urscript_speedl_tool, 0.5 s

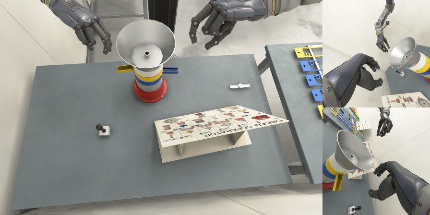R -181 433 342, 17 89 -42, 87 -34 -37, 51, tips 15 14 124, 24 79 125, 7 80 125, -10 41 64, -22 40 57. L 112 353 305, -46 82 -35, 89 43 -16, 30, tips 15 -24 124, 24 -69 125, 7 -69 125, -10 -41 64, -22 -39 59. Base. Camera 791, 2 94 33, 100 -2 0

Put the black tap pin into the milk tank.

speedl(in_tool([-0.117, -0.033, 0.197, 0.38, 0.11, 0.41]), a=5) # right
rq_move(121) # right
set_thumb([0.000, 0.000, 0.000]) # right
set_index([0.000, 0.000, 0.000]) # right
set_middle([0.000, 0.000, 0.000]) # right
set_ring([0.000, -0.002, 0.002]) # right
set_little([0.000, -0.002, 0.004]) # right
speedl(in_tool([-0.046, 0.012, -0.015, 0.00, 0.00, 0.00]), a=5) # left
rq_move(176) # left
set_thumb([0.000, 0.000, 0.000]) # left
set_index([0.000, 0.000, 0.000]) # left
set_middle([-0.002, -0.002, 0.000]) # left
set_ring([0.000, 0.000, 0.004]) # left
set_little([0.000, 0.000, 0.000]) # left
set_base([0.000, 0.000, 0.000])
